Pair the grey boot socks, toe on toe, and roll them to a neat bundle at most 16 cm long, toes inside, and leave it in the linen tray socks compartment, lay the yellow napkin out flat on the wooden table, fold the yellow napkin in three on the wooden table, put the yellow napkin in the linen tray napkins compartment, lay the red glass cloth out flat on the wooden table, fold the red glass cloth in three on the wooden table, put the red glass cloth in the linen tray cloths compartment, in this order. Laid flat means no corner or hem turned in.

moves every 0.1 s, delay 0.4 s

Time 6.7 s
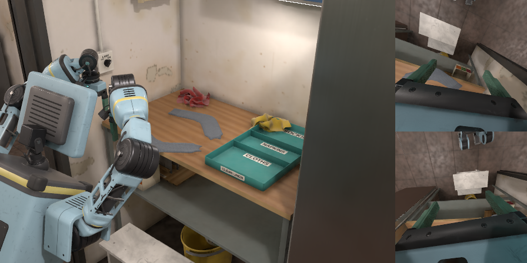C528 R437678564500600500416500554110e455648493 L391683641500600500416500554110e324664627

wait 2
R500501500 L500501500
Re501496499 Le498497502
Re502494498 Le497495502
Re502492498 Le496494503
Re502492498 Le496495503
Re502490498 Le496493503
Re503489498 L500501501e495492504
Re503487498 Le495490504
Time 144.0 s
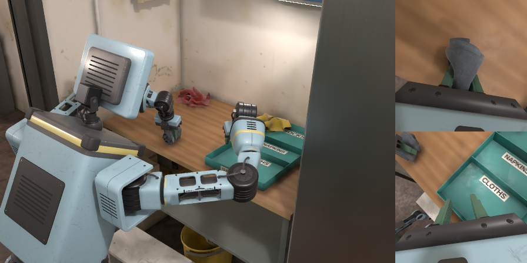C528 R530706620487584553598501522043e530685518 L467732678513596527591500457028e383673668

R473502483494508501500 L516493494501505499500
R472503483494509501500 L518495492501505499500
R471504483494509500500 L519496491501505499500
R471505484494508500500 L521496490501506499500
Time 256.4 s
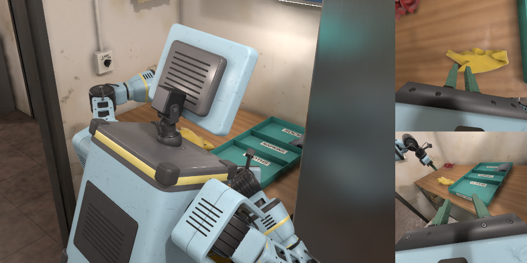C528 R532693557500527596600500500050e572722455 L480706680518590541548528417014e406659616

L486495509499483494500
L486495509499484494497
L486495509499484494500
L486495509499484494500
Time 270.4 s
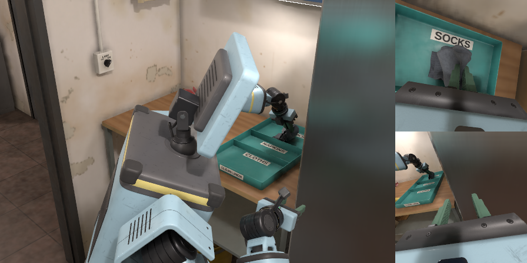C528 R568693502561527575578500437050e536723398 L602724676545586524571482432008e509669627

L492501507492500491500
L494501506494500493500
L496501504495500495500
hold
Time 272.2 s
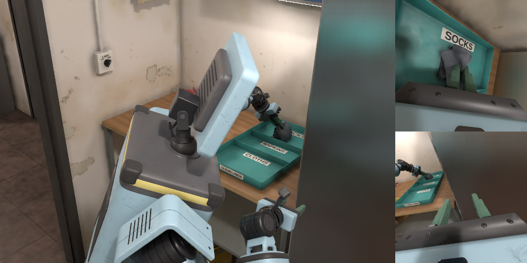C528 R568693502561527575578500437050e536723398 L593724684567574499560445442008e503674629

L495503503e526503486
L497502501
hold
hold
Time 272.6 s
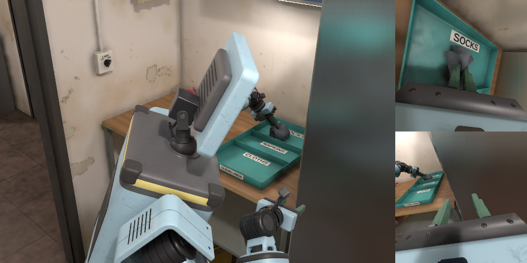C528 R568693502561527575578500437050e536723398 L589726688566575496560444443008e510676626

hold
L499501503501499500500e482499510
L496502503502499500500
L492502504504498499500
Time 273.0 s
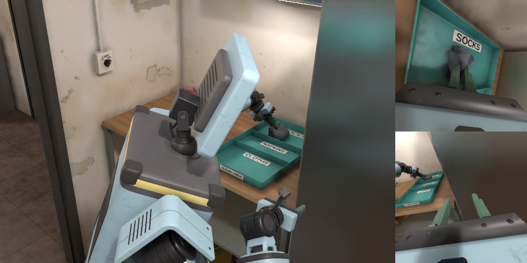C528 R568693502561527575578500437050e536723398 L588727688566575496560445442008e516676622

L492501504505497499500
L492501505505497499500
L493502505505498499500
L494502504504498499500
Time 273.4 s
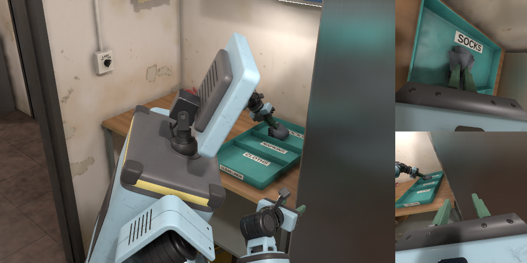C528 R568693502561527575578500437050e536723398 L587727689566575498561446442008e509676626

L495501503503499499500
L497500502
hold
hold
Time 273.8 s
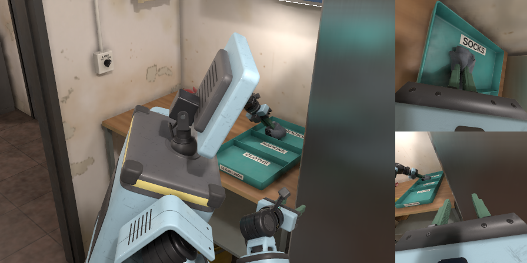C528 R568693502561527575578500437050e536723398 L583728691567574507562450440008e496674631

hold
L501500500500499500507
L502499499
L502498498500500500508
L502498497
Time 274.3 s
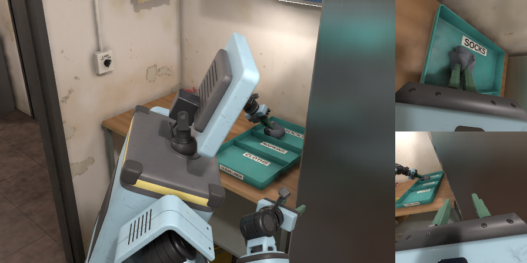C528 R568693502561527575578500437050e536723398 L582728692567574508562450439008e493674632

L502498497500500500507
L503498498
L503498498500500500504
L502499498
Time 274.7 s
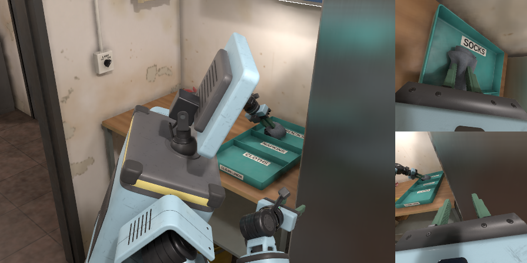C528 R568693502561527575578500437050e536723398 L583727691567574509563450440023e493673632

L500499499
L497496500
L493493500
L489489499
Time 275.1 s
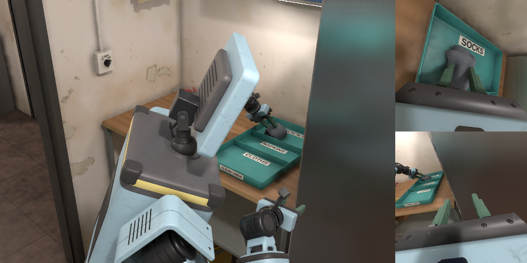C528 R568693502561527575578500437050e536723398 L584727690567574509563450440034e493673632

L486485498
L485481495503501503500
L486479493506501507500
L486478491508500509500
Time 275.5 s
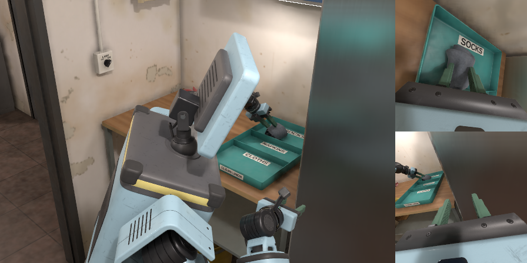C528 R568693502561527575578500437050e536723398 L583725690567574509563451440034e491672633

L487479491509500510500
L487479491510500510500
L488479490509500510500
L488481491508500509500
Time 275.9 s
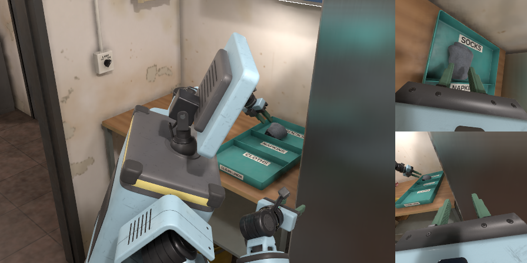C528 R568693503561527575578500437050e536723398 L577717688563577512565457437034e481668634

L490483491508500508500
L492487493506500507500
L495490495504500505500
L498495497
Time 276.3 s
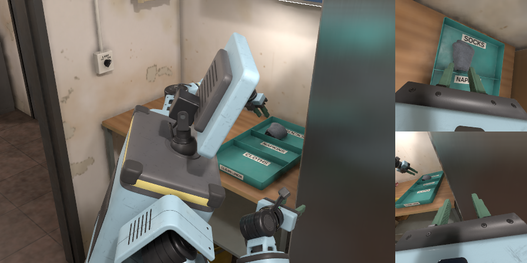C528 R568693502561527575578500437050e536723398 L571708684551583524570476433034e475666634

hold
hold
B500500501
B497500509
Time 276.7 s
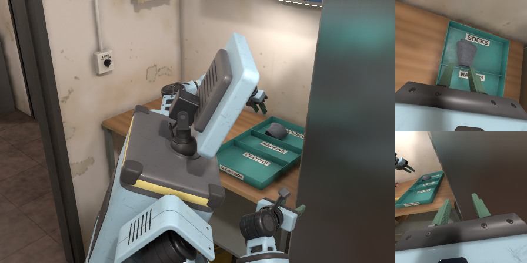C528 R568693502561527575578500437050e536723398 L567702680543585532572489431034e473665634

B492500524
B487500541
B483499554
B480499563
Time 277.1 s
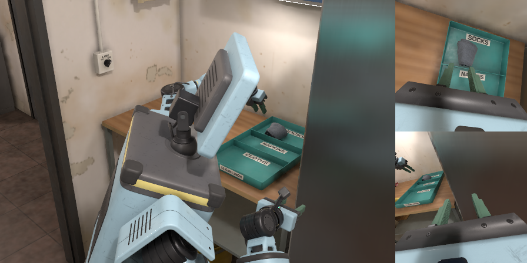C528 R568693503560527575578500437050e536723398 L566701680542585532572490431034e473665634

B478499566
B479499565
B482499558
B485499546
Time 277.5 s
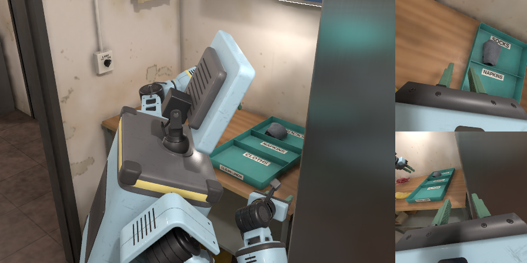C528 R559693516550527583586500448050e541723406 L534701692538585537580490442034e451665634

B490499531
B496500515
hold
hold
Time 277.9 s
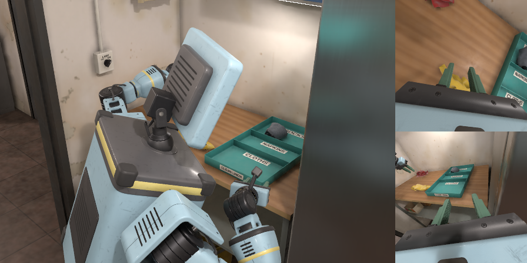C528 R543693531534527590594500465050e546723421 L485701700531585544590489458034e414665627

hold
hold
hold
hold
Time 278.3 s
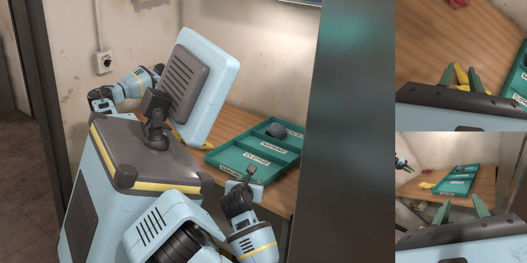C528 R540693534530527592595500469050e547723426 L475701700529585545592490461034e403665623

hold
hold
hold
L501500500
